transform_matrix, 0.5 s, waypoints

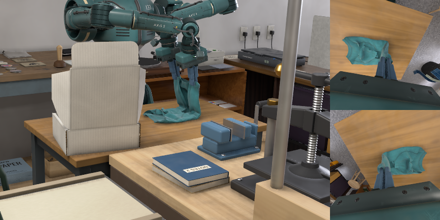R 481 39 148, -10 23 -97, -4 -97 -22, 3. L 366 41 147, 10 21 -97, 4 98 22, 4. Base. Camera 1969 -1110 561, -79 55 -27, 56 83 4
right matrix: 0.994 -0.037 -0.099 0.481 -0.014 -0.974 0.227 0.039 -0.105 -0.224 -0.969 0.148; gripper: 0.003
left matrix: -0.994 0.044 0.104 0.366 0.065 0.976 0.210 0.041 -0.092 0.215 -0.972 0.147; gripper: 0.004
base: 0.000 0.000 0.000

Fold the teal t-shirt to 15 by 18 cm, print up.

right matrix: 0.995 -0.036 -0.094 0.481 0.002 -0.930 0.368 -0.017 -0.101 -0.367 -0.925 0.117; gripper: 0.004
left matrix: -0.993 0.041 0.113 0.365 0.079 0.931 0.356 -0.014 -0.090 0.362 -0.928 0.116
